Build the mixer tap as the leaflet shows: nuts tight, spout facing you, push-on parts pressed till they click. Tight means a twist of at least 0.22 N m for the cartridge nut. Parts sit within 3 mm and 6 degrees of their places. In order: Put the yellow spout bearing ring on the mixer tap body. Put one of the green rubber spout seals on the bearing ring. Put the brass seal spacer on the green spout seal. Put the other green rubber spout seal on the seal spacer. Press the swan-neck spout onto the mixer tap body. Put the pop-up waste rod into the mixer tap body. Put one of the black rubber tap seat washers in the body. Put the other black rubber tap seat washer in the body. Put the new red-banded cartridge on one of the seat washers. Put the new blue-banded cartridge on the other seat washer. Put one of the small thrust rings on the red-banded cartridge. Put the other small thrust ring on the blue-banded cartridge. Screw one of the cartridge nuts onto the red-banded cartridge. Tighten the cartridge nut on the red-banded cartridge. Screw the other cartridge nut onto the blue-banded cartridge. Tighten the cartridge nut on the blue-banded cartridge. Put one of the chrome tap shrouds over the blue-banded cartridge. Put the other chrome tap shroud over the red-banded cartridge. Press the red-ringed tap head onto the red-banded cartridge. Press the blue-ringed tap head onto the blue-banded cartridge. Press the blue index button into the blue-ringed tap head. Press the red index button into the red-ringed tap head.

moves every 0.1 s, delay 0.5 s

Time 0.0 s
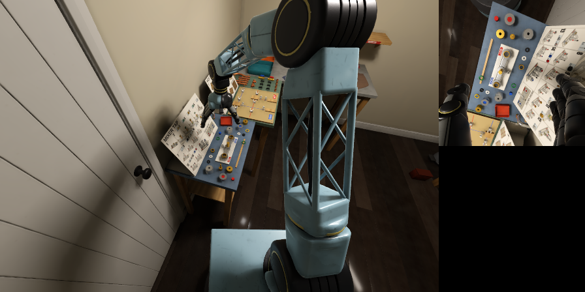C551 R501658420500600500400500501152t500408676i530590678m500590678r470590678e540527330

hold
B500500498
B500500491
B500500482
B500500473
R502500500 B500500464
B500500455
B500500448
R501500501 B500500441
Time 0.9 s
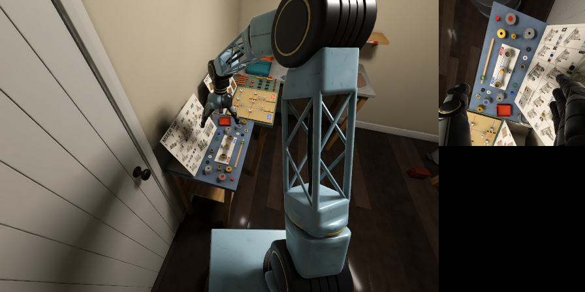C551 R501658420500600500400500501152t500408676i530590678m500590678r470590678e540527331

R501500500 B500500435
B500500430
R501499500 B500500426
R501499500 B500500422
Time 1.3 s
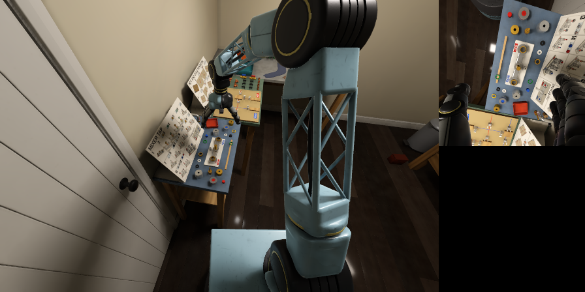C551 R501658420500600500400500501152t500408676i530590678m500590678r470590678e538527330

B500500420
B500500419
R500500500 B500500419
B500500420
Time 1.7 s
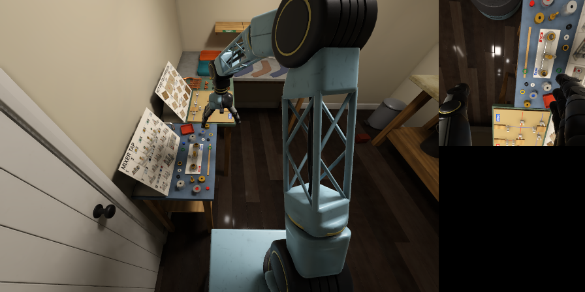C551 R501658420500600500400500501152t500408676i530590678m500590678r470590678e540527331

B500500422
B500500425
B500500430
B500500435
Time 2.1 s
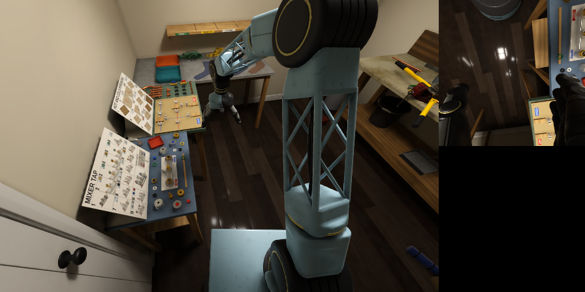C551 R501658420500600500400500501152t500408676i530590678m500590678r470590678e541527331

B500500441
R499500499 B500500448
B500500456
B500500464
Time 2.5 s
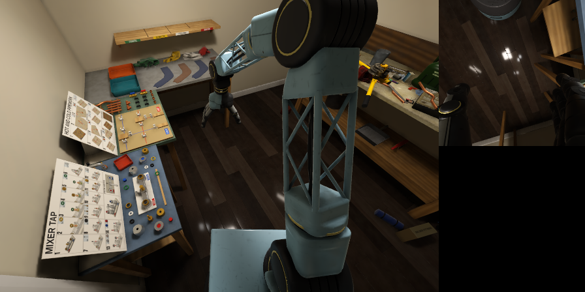C551 R501658420500600500400500501152t500408676i530590678m500590678r470590678e540527331

R499499500 B500500472
B500500481
B500500491
R498500499 B503500499
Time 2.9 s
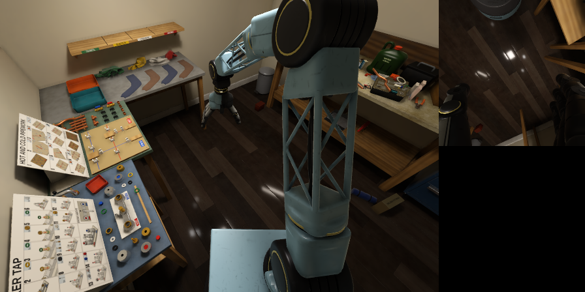C551 R501658420500600500400500501152t500408676i530590678m500590678r470590678e540527331

B509500504
B518500508
B527500513
B535501517
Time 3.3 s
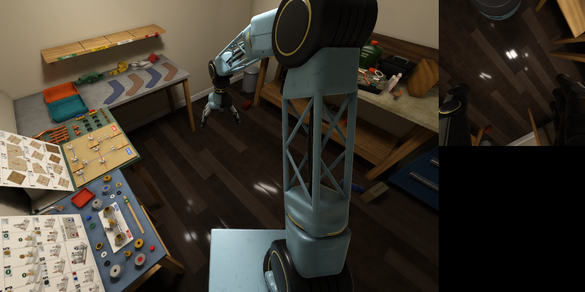C551 R501658420500600500400500501152t500408676i530590678m500590678r470590678e540527330

B543501520
B550501521
B557501524
B562502528
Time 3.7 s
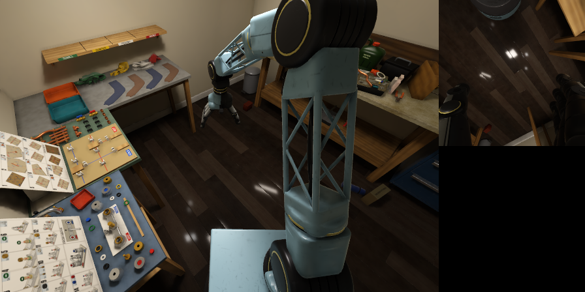C551 R500658420500600500400500501152t500408676i530590678m500590678r470590678e540527331

R499500500 B567502530
B570502530
B572502530
B574502532
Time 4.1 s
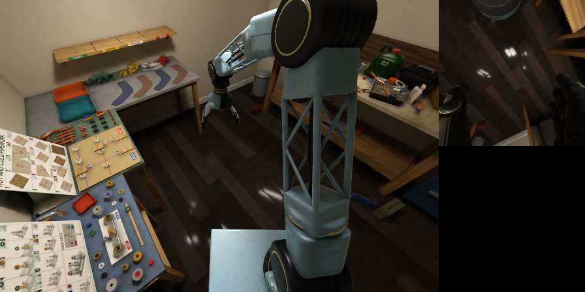C551 R500658420500600500400500501152t500408676i530590678m500590678r470590678e540527331

B574502532
B573502532
B571502531
B568502530
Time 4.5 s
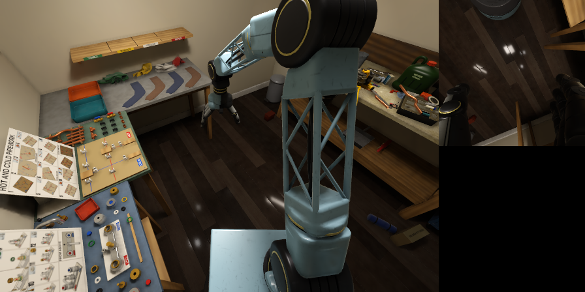C551 R500658419500600500400500501152t500408676i530590678m500590678r470590678e540527330

B564502528
B559502526
B553501523
B545501519
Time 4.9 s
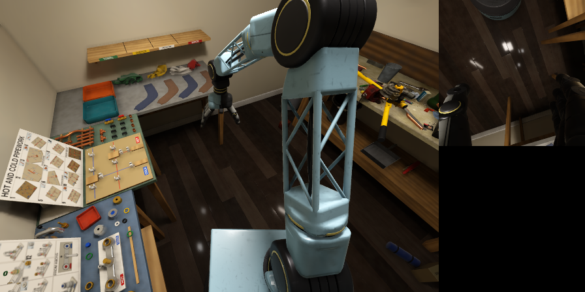C551 R500658419500600500400500501152t500408676i530590678m500590678r470590678e540527330

B538501516
B530501513
B522501509
B512500505
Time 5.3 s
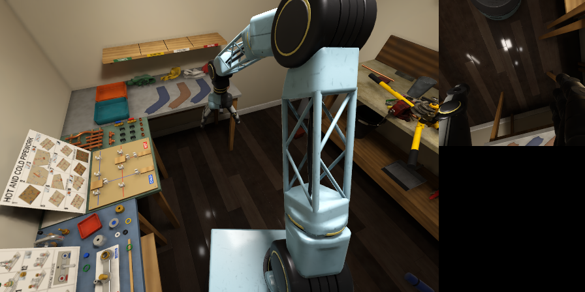C551 R500658419500600500400500501152t500408676i530590678m500590678r470590678e540527330

R501499499
B501500505
B502500513
B503500521
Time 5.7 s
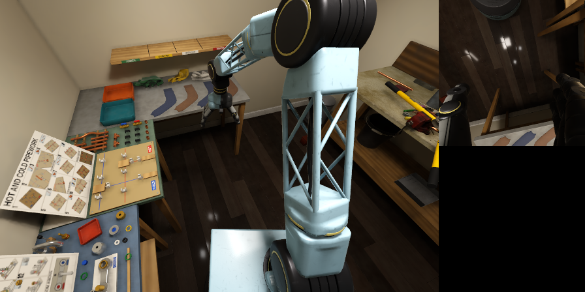C551 R501659419500600500400500501152t500408676i530590678m500590678r470590678e540527330

B504500527
R499499499 B505501533
B506501539
B507501545
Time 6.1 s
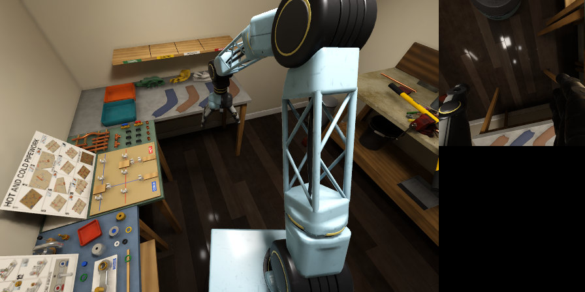C551 R501658420500600500400500501152t500408676i530590678m500590678r470590678e540527331

R499500499 B508501551
B509501557
B510501561
B511501566
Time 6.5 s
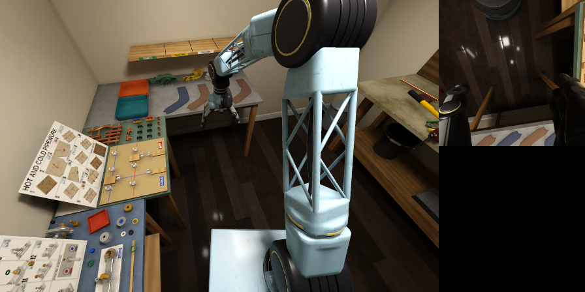C551 R500658419500600500400500501152t500408676i530590678m500590678r470590678e540527330

R500500500 B512501570
B512501574
B513501576
B513501579
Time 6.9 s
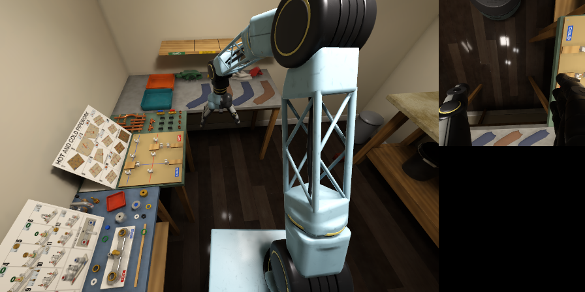C551 R500658419500600500400500501152t500408676i530590678m500590678r470590678e542527330

B513501581
B513502583
R499499499 B514502584
B514502583
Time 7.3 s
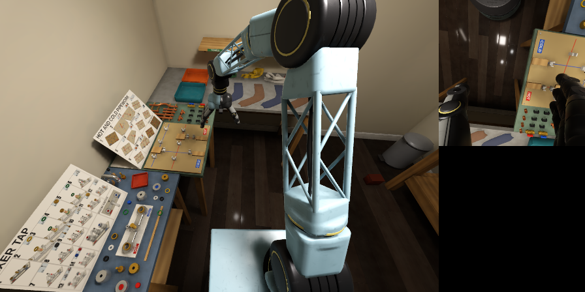C551 R500658419500600500400500501152t500408676i530590678m500590678r470590678e540527331

R500500500 B513502581
B513502581
B513502580
B513502577
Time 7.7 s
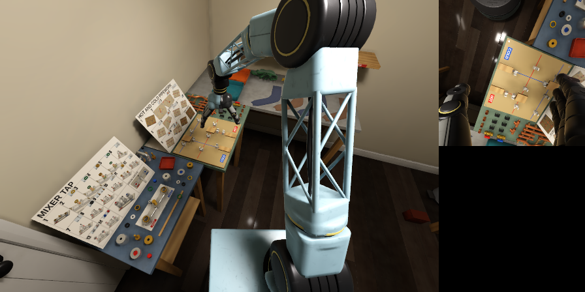C551 R500658419500600500400500501152t500408676i530590678m500590678r470590678e540527331

R501500500 B512502573
B511502570
B510502567
B510502562
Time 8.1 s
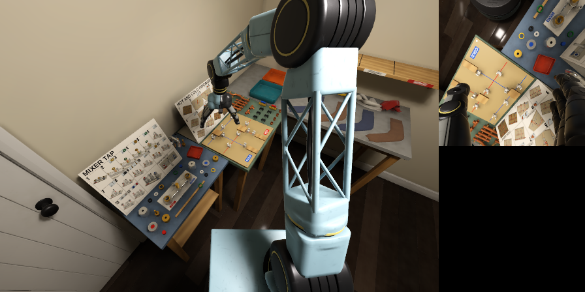C551 R500658419500600500400500501152t500408676i530590678m500590678r470590678e540527331

B509501557
R501500500 B508501551
B507501547
B506501541
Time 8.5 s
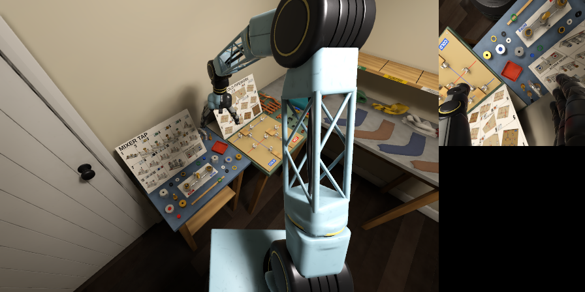C551 R500658419500600500400500501152t500408676i530590678m500590678r470590678e542527330

R501500500 B505501534
B504501527
B503501521
R501500501 B501501514
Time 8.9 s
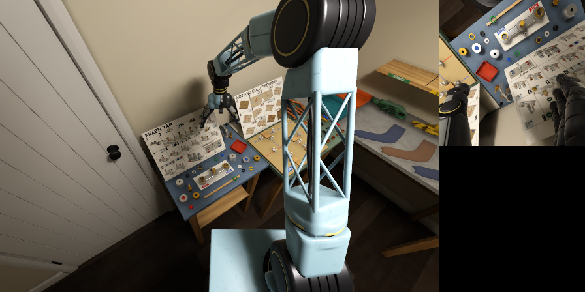C551 R500658419500600500400500501152t500408676i530590678m500590678r470590678e541527330

R502500501
R502499500
hold
hold
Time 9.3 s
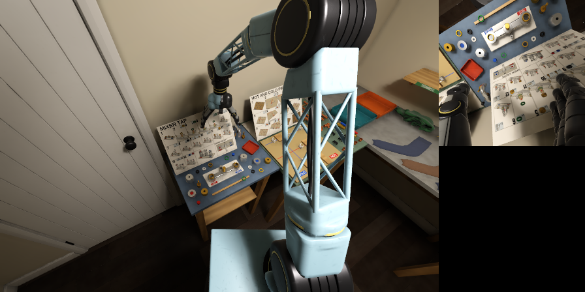C551 R500658419500600500400500501152t500408676i530590678m500590678r470590678e540527330

hold
hold
B500500500
Ri500505498r500505498
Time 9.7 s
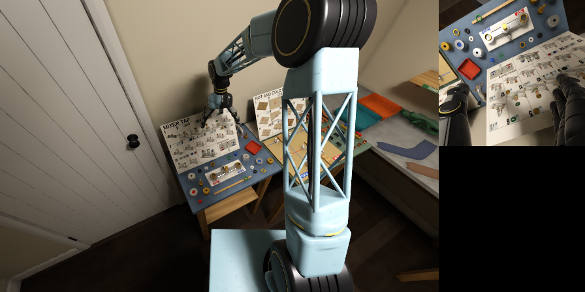C551 R501658420500600500400500501152t500408676i530590678m500590678r470590678e540527330

Ri500516492r500516492
Ri500522488r500517491
Ri500522486r500526483
Ri500516489r500519487
Ri500512491r500515489
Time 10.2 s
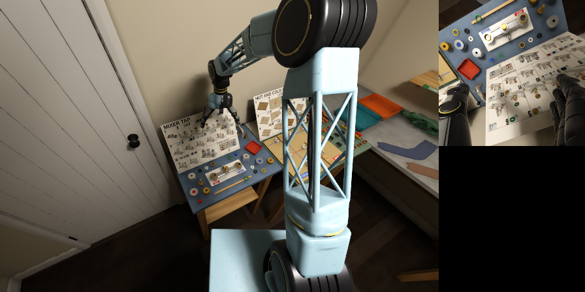C551 R501658419500600500400500501152t500408676i530591678m500590678r470591678e540527330

Ri500508494
Ri500505496
Rt500502500m500499500
R503502499500499500500t500505500m500495500
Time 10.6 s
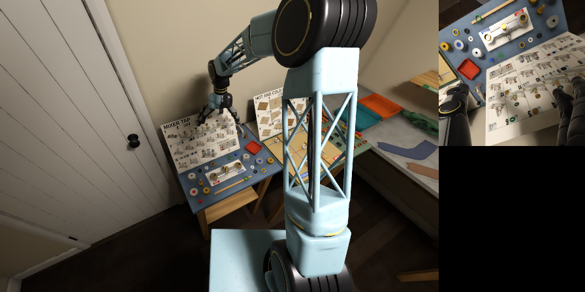C551 R501658419500600500400500501152t500407676i530616663m500590678r470618662e540527330

R505504498t500508500m500492500
R508507496500498500500t500509500m500491500
R510509494500497500500t500510500m500491500
R510510494500497500500t500509499m500490499
R510510496500498500500t500507499m500490499
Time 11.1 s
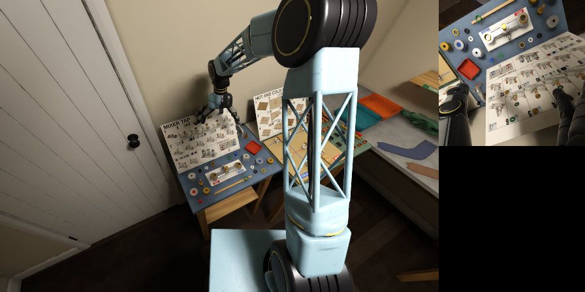C551 R501659419500600500400500500152t500410676i530625657m500588678r470625657e540527331

R508508498500498500500t500506500m500490500
R507507498t500506500m500490500
R508508496500498500500t500507500m500489500
R510511494500497500500t500508500m500489500
